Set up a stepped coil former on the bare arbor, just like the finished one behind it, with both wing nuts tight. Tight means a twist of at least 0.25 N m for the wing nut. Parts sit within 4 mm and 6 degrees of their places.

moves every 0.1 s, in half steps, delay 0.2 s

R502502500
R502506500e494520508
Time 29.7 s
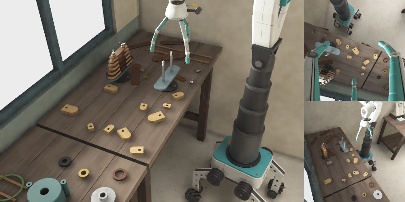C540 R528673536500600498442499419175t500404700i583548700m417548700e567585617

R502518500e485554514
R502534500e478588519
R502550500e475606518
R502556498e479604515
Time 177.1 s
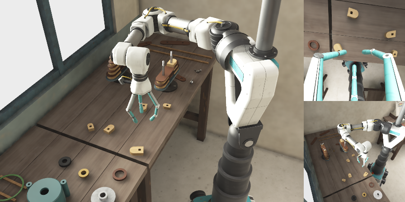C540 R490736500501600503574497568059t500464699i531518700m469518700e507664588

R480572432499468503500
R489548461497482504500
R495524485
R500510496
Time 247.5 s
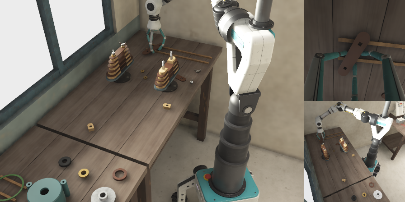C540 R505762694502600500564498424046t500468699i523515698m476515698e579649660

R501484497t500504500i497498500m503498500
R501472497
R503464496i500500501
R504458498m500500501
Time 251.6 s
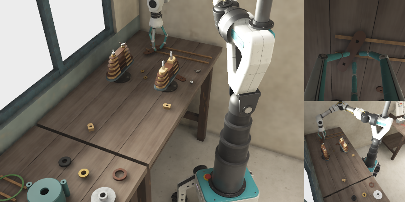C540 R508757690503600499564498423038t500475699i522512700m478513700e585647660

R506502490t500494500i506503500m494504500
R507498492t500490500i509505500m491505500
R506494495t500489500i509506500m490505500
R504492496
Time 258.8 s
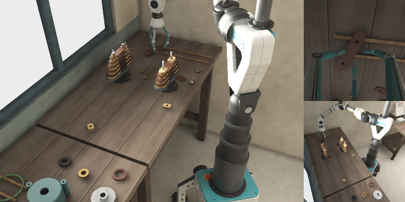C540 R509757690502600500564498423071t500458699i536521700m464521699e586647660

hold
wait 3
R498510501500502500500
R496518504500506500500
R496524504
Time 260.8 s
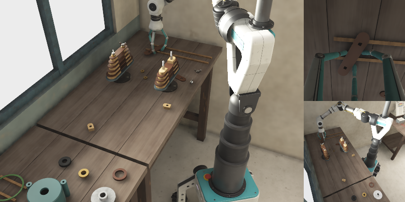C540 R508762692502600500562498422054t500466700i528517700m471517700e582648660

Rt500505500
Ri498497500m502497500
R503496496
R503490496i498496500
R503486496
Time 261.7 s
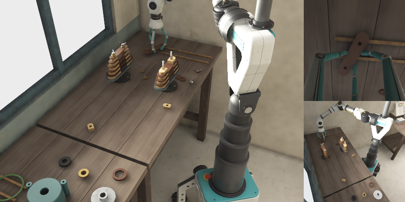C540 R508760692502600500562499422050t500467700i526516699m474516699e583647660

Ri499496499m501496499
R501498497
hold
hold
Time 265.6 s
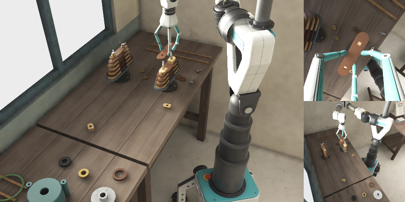C540 R522715606500600501589500455051t500466700i526515699m473516699e593641659

R505504482
hold
hold
hold
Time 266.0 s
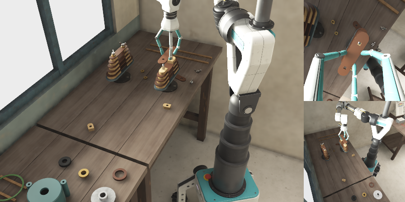C540 R523716599500600501590500455051t500466700i526515699m473516699e588642659

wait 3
R502502499501502502500
hold
R502508499
R502514499
R502518499
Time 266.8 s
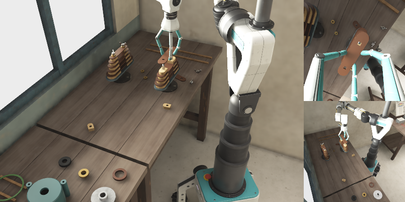C540 R523716599500600501589501455051t500466700i526515699m473516699e588641659

R502520499
R503524496
R501528497
R501530497
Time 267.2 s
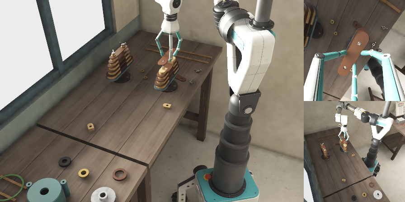C540 R523719600500600502589501455051t500466700i526515699m473516699e588641659

R501532497
R501534497e499506498
R501534497
R501526497
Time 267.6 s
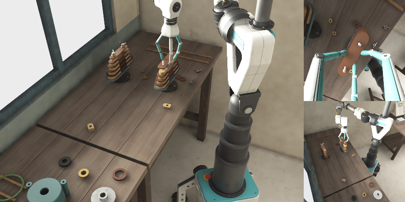C540 R523724600500600502589501455051t500466700i526515699m473516699e588641659

R503516496t500504499i499497500m500497500
Rt500501500i500499500m500499500
Rt500499500i501500500m499500500
Rt500499500i501501500m498501500
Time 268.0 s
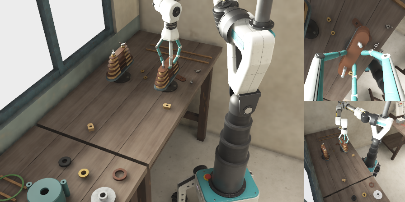C540 R523729599500600501589501455051t500466700i526515699m473516699e587642659

Rt500498500i502501500
Rt500498500i503501500m497501500
Rt500495500i507503500m494503500
Rt500496500i506503500
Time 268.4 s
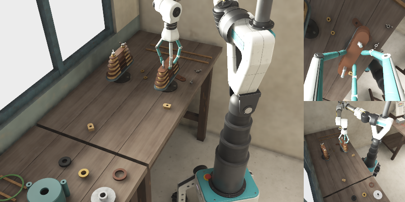C540 R523729599500600502589501455055t500464700i528516699m472517699e587642659

Rt500498500i504503500m496502500
hold
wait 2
R502494499
R501482497
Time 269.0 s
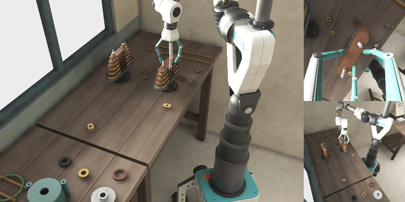C540 R523729599500600502589501455066t500460700i534520699m466520699e587642659

R501454493
R498430483
R498422459502498499500
R494430429501494497500t500503500i498499500m502499500
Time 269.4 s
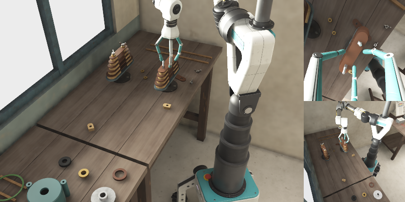C540 R523724599499600502589501455067t500460700i534520699m466520699e587642659

R486462395499492498500t500509500i493496500m507496500
R480500374499490498500t500502500i497498500m503498500
R479544363498490496500t500505499i494496499m506496499
R482576364498490496500t500505500i497498500m503498500
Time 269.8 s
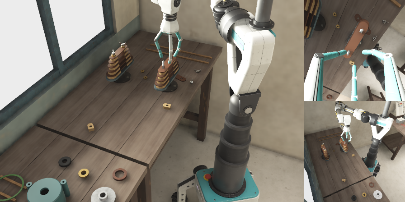C540 R521713586500600502591501458056t500466700i530518699m470518699e573645659

R488598377499492498500t500505500i496498500m504498500e347564435
R492606394499492498500t500502500i497498500m503498500
R497608430t500504499i494497499m506497499
R500608460t500501500i500500501m500500501
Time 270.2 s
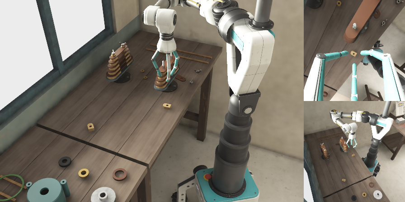C540 R518727563502600502593499463047t500470700i526515699m474515699e538658649

R504604485i502501501
R504594496
R502570499t500499500
R502544499
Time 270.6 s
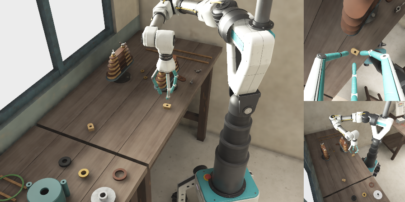C540 R518746556503600502593498464044t500472699i525514700m475514700e528667641

R502522499
hold
hold
hold
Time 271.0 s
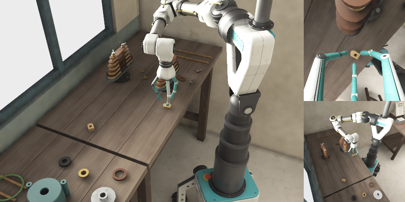C540 R518754556502600501593498464045t500471699i525515700m475515700e529671641

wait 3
R501516497
R500530496
R500540496500498500500
R500538496
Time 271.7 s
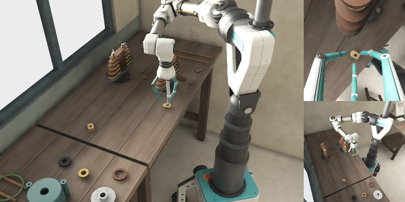C540 R518754556502600501593498464045t500471699i525515700m475515700e529671641

R501532497
R504522498
R504514498
hold
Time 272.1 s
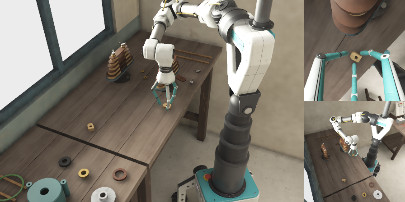C540 R517761555502600501594498465045t500471699i525515700m475515700e529674640

hold
Rt500503500i497498500m503498500
Rt500508500i492495500m508495500
Rt500512500i489494500m511494500
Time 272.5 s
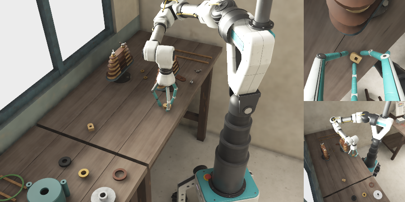C540 R518762555502600501594498465045t500471699i525515700m475515700e529674640

Rt500512500i490494500m510494500
Rt500502499i496498498m504498498
Rt500501498i492496496m508496496
Ri492497496m508497496
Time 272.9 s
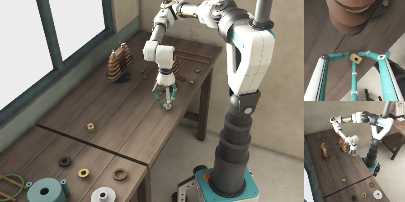C540 R518762555502600501594498465026t500482700i518510701m482510701e529674640

Ri493498498m508499498
R502500499i493499498
R502494499
R503486501t500501500
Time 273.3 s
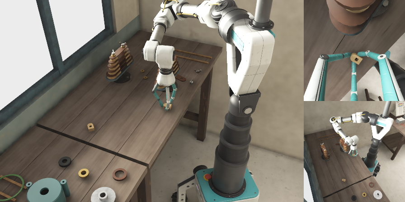C540 R518762555502600501594498465025t500481698i518509699m483508699e529674640

R503476501i492499498
R502468499
R502460499
R501458497e503474510
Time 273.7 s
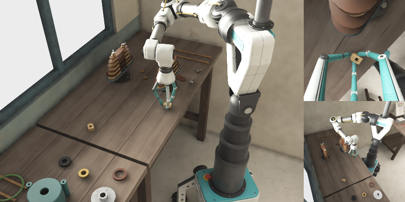C540 R518760556502600501594498465026t500481698i518509699m483509699e530673641

R501470497
hold
R504498498500500500500i492499498
hold
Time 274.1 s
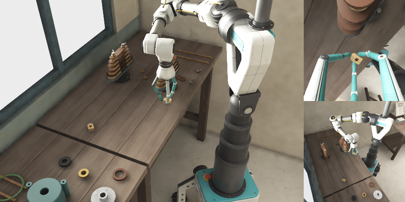C540 R517753556502600501594498465026t500482698i518509699m483509699e529670641

hold
Rm508499498
Rt500500501
Rt500499500
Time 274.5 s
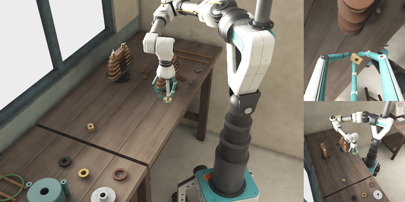C540 R517753556502600501594498465026t500482698i518509699m483509699e529670642

Ri493500498
Rt500502499i494497498m506497498
hold
hold
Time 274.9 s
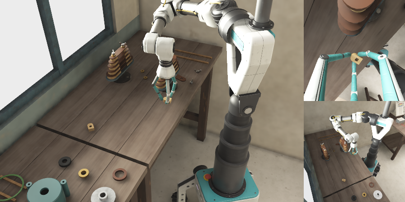C540 R517753556502600501594498465026t500481698i518510699m483509699e529670642

R502492499500498500500
R502476504500494500500
R497444517500476500500i493498498m507499498
R494416534501456502500
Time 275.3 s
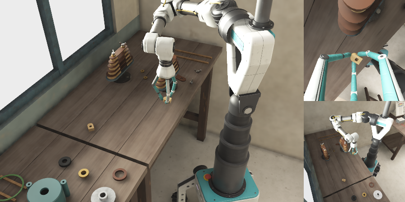C540 R517752556502600501594498466025t500481698i518509699m483508699e529670642

R492394555501430502500
R493382571500412500500
R493380577500400500500
R494384579500396500500i493499498
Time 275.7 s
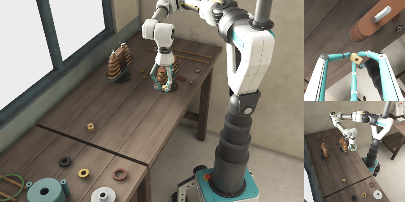C540 R516736563501600501600499496025t500482698i518509699m483508699e535662646

R494396579501394502500
R495412576501394502500
R497444571503402501500
R498476563502414499500
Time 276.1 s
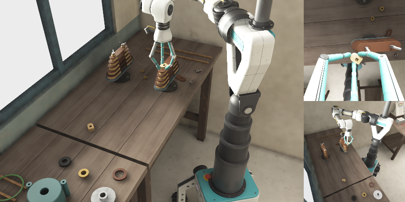C540 R513716577499600501583500556025t500482698i518509699m483508699e552652655

R498504546502438499500
R500520527502462499500
R500520509501482502500
hold
